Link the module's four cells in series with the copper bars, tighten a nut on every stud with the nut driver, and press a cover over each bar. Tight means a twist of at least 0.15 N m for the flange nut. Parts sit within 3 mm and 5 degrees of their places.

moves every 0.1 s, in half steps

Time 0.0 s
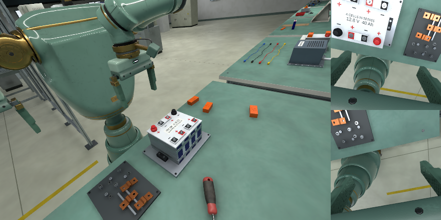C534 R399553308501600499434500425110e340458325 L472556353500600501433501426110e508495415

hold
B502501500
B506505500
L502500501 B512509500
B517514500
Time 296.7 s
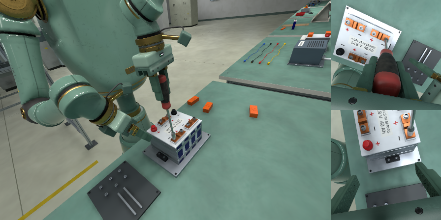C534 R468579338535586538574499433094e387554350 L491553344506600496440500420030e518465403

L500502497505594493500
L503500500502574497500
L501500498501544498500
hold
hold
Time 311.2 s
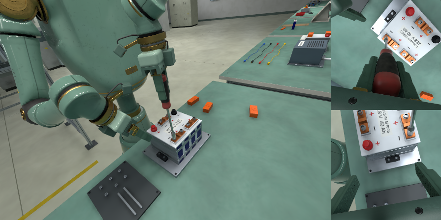C534 R468579338535586538574499433094e387555349 L492552343505600495534503594030e521469404

L500500500503616492500
L501498498505616493500
L498500499506614492500
L498500499506614492500
L497502500506614492500
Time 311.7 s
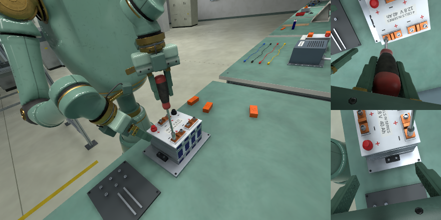C534 R468579338535586538574499433094e387555349 L491553343505600495598496518030e520468404

L498502503506614492500
L498502503506614492500
L499502504506616492500
L500500500507614493500
L502500501507614493500
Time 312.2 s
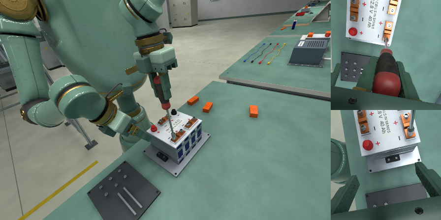C534 R468579338535586538574499433094e387555349 L490553344505600495565493425030e519467403

L502500501507614493500
L500500503506616492500
L500502503506614492500
L502500501506614492500
L502500501506614492500
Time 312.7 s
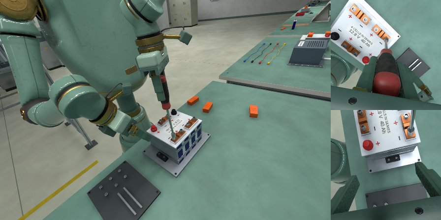C534 R468579338535586538574499433094e387555349 L491553345505600495469497405030e519466403

L502502501506616492500
L500502500506606492500
L501500498505588493500
L501500498503558495500
L500500500500528497500
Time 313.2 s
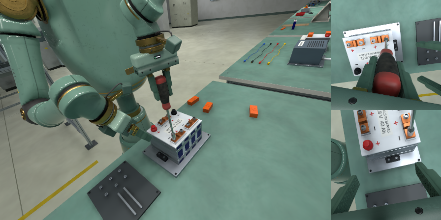C534 R468579338535586538574499433094e387555349 L491553345506600496409504459030e518465403

hold
hold
hold
L498496499500492500500
L503492500499486502500
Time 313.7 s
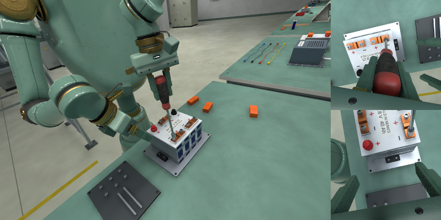C534 R468579338535586538574499433094e387555349 L491553345507600495408504461030e518465403

L502490501497488500500
L502492501497490500500
L498494499497472500500
L496498499496446502500
L496498499495420504500
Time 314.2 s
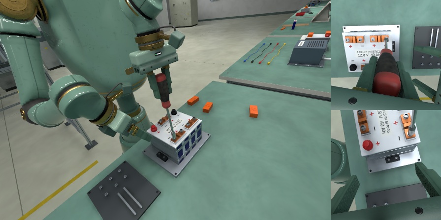C534 R468579338535586538574499433094e387555349 L491552344507600495420502440030e519464404

L496498502494402505500
L498498503493394507500
L497500500493390507500
L498498499493390507500
L498498499493392507500
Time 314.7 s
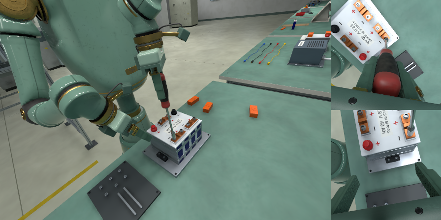C534 R468579338535586538574499433094e387555349 L490552344506600495502495400030e519465403

L500498500493392507500
L498500499494390505500
L500500497494390505500
L503500500493390507500
L504498498493390507500
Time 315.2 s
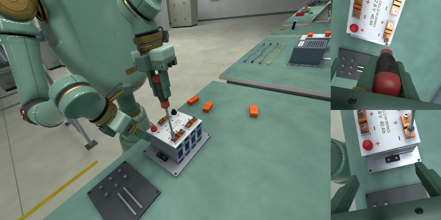C534 R468579338535586538574499433094e387555349 L490552344506600495585492447030e519466404

L504498501493390507500
L501498498494390505500
L500498500494390505500
L500498500494390505500
L505500503493390507500
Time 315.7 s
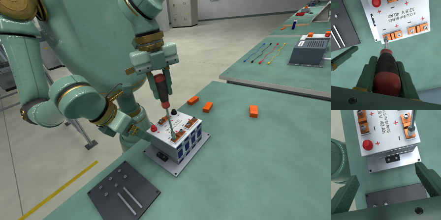C534 R468579338535586538574499433094e387555349 L491552343506600494591497542030e520468404

L504498505493390507500
L500498503494390505500
L498498503494390505500
L498500503494390505500
L500498503494390505500e503502502
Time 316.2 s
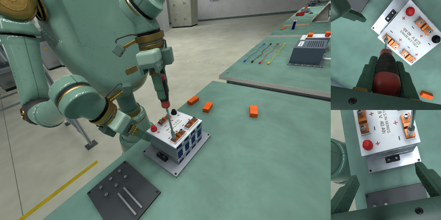C534 R468579338535586538574499433094e387555349 L491552344507600494514505599030e522470405

L502498504493390507500
L500498503493390507500
L499500504493394507500
L496500502494408505500
L499500502497428505500
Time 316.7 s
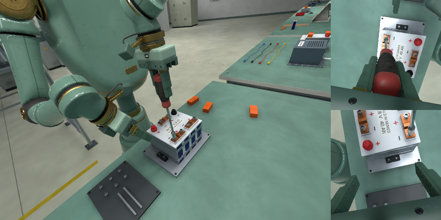C534 R468579338535586538574499433094e387554350 L492552345507600494428509569030e524472405

L499498502498460503500
L500498500499486502500
L500498500500498500500
hold
hold
